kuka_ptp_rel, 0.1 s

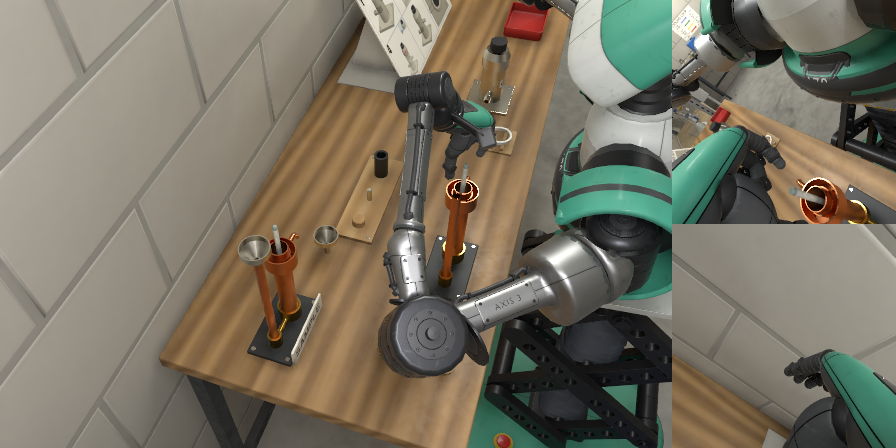R joints 97 44 -47 92 -116 104 -146, 565 -237 372, 0 0 -100, 100 0 0, 96, tips 15 -12 123, 21 106 124, 4 106 125, -13 107 122, -28 104 102. L joints 92 50 -59 128 125 -82 -38, 281 53 261, 3 -3 -100, 49 87 -1, 38, tips 15 -11 125, 15 -84 125, 6 -44 74, -10 -40 66, -21 -39 60. Torso joints 231. Camera 185 830 1009, 26 -59 -76, -94 -35 -5

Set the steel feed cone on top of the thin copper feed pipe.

L: PTP_REL {A1 0.27, A2 0.44, A3 0.09, A4 -0.46, A5 -0.45, A6 0.21, A7 1.12}
L: GRIP(61.9)
L: SET_thumb({thumb_x 0.2, thumb_y 5.7, thumb_z 0.1})
L: SET_index({index_x 0.1, index_y -5.7, index_z 0.1})
